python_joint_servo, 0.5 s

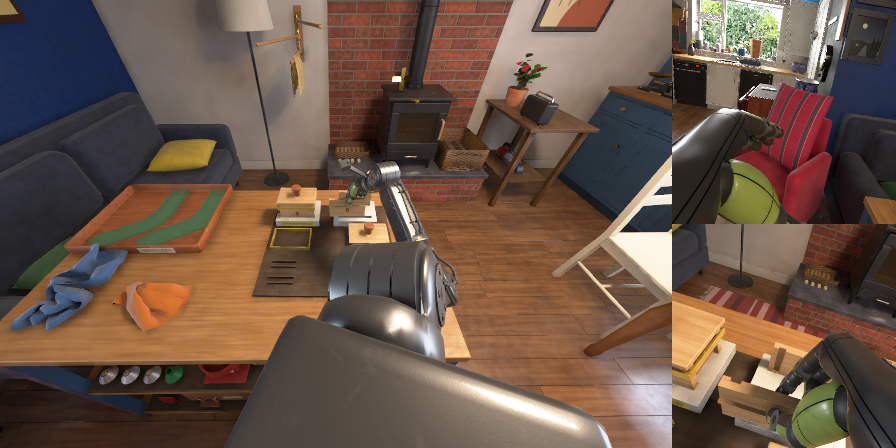R joints -23 34 71 98 41 -73 31, 219 -712 137, 40 8 -91, 26 -96 2, 2, tips 15 34 124, 16 56 125, 7 46 63, -11 43 56, -22 42 51. L joints 18 28 -6 142 6 -80 76, 488 220 338, 71 -42 -56, -67 -64 -38, 96, tips 15 12 123, 21 -106 124, 4 -106 125, -13 -107 122, -28 -104 102. Torso joints 468. Base. Head -71 43. Camera 47 -80 642, 23 -69 -68, -95 -32 0
right.servo_j([-0.408, 0.587, 1.236, 1.707, 0.711, -1.266, 0.539])
right.gripper.move(0.002)
right.move_thumb(0.015, 0.034, 0.124)
right.move_index(0.016, 0.056, 0.125)
right.move_middle(0.007, 0.046, 0.063)
right.move_ring(-0.011, 0.043, 0.056)
right.move_little(-0.022, 0.042, 0.051)
left.servo_j([0.306, 0.487, -0.099, 2.472, 0.111, -1.392, 1.323])
left.gripper.move(0.096)
left.move_thumb(0.015, 0.012, 0.123)
left.move_index(0.021, -0.106, 0.124)
left.move_middle(0.004, -0.106, 0.125)
left.move_ring(-0.013, -0.107, 0.122)
left.move_little(-0.028, -0.104, 0.102)
torso.move(0.468)
base.move(0.000, 0.000, 0.000)
head.move(-1.245, 0.753)

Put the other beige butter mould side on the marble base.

right.servo_j([-0.419, 0.630, 1.278, 1.564, 0.749, -1.206, 0.439])
right.gripper.move(0.000)
right.move_thumb(0.017, 0.046, 0.120)
right.move_index(0.018, 0.045, 0.121)
right.move_middle(0.007, 0.045, 0.063)
right.move_ring(-0.010, 0.042, 0.056)
right.move_little(-0.022, 0.041, 0.051)
left.servo_j([0.305, 0.489, -0.097, 2.471, 0.112, -1.391, 1.324])
